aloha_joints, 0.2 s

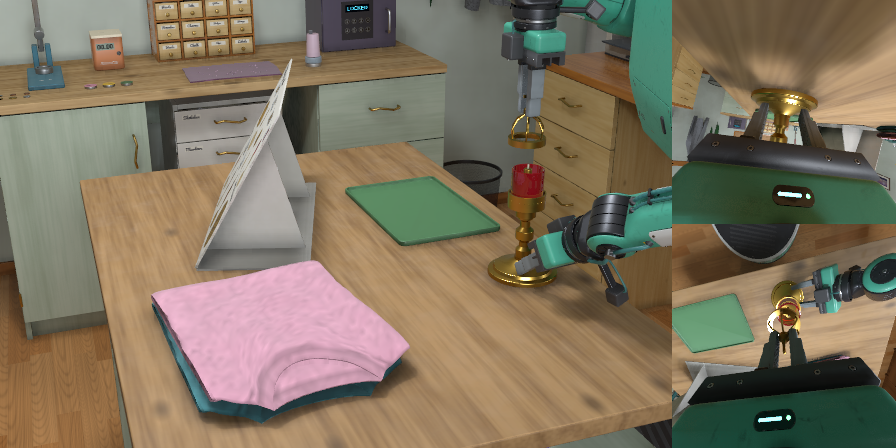R joints 107 -15 -82 82 -75 96 -100, 401 241 278, 0 0 -100, -32 95 0, 15. L joints 74 94 -109 134 111 -19 -56, 381 282 33, 36 -71 -60, 89 46 0, 45. Torso joints 571. Camera 639 1605 646, 4 -92 -38, -100 -4 -2
[1.293, 1.641, -1.910, 2.337, 1.946, -0.328, -0.983, 0.41, 1.861, -0.262, -1.424, 1.423, -1.305, 1.679, -1.749, 0.14, 0.571]

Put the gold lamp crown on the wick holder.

[1.285, 1.631, -1.913, 2.330, 1.909, -0.326, -0.953, 0.41, 1.843, -0.284, -1.444, 1.414, -1.324, 1.656, -1.744, 0.09, 0.570]
